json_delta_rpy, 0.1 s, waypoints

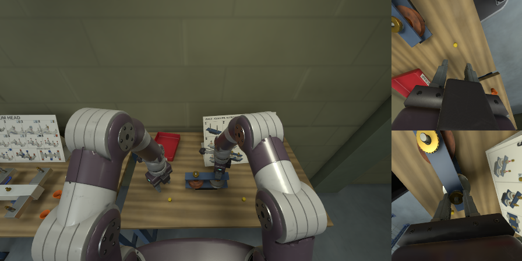R 452 -117 128, 0 0 -100, 98 -22 0, 31. L 373 140 169, 1 -1 -100, -75 66 -1, 43. Base. Camera 25 -1 834, 72 -1 -70, -1 -100 0

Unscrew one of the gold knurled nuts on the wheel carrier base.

{"right": {"position": {"x": -0.3, "y": 0.5, "z": 0.1}, "rotation": {"roll": 0.1, "pitch": 0.0, "yaw": 40.7}, "grip": 0.01}, "left": {"position": {"x": -0.2, "y": 0.2, "z": 0.0}, "rotation": {"roll": 0.0, "pitch": -0.1, "yaw": 0.2}}, "base": {"forward": 0.5, "left": 0.6, "turn_left": -0.1}}
